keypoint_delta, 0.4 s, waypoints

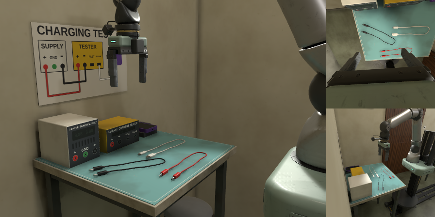R -97 81 793, 0 100 0, 58 0 82, 110. Base. Camera 341, 0 20 98, 100 0 0

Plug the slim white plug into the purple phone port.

R502517507517500500482500500 B500500500
